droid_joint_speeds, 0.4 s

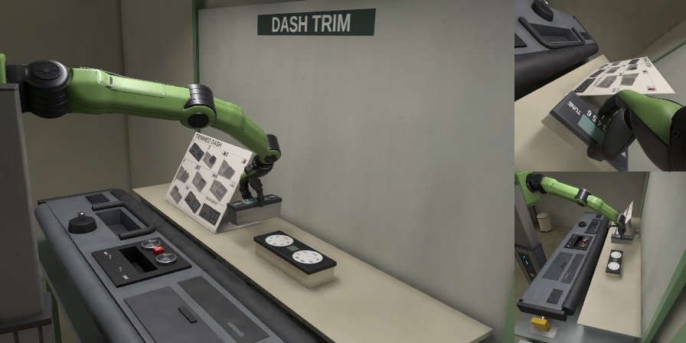R joints -51 82 39 48 64, 235 -749 1001, 4 -22 -97, 97 22 -1, 48, tips 16 15 125, 24 78 125, 7 79 125, -10 42 57. Torso joints 846. Base. Camera -1101 -165 1505, 88 -39 -27, -40 -92 1

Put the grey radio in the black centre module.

[-0.02, 0.10, -0.30, 0.62, -0.31, 0.65, 0.000, 0.000, 0.000, 0.000, 0.000, 0.000, 0.000, 0.000, 0.000, 0.000, 0.004, -0.003, 0.009, 0.000, 0.000, 0.000]
